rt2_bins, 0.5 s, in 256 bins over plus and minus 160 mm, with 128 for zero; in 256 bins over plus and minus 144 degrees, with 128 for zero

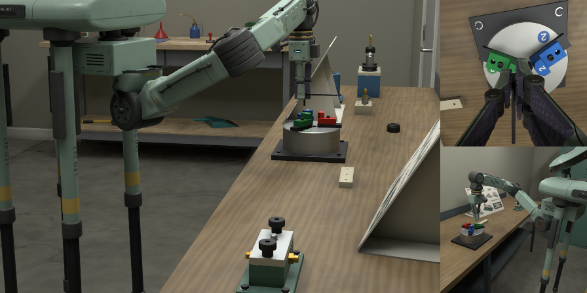R 574 292 174, 3 0 -100, -10 100 0, 4. Base. Camera 1251 -1548 492, -44 87 -23, 89 45 -1

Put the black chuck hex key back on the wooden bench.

0 118 195 135 122 126 169 255 128 128 128
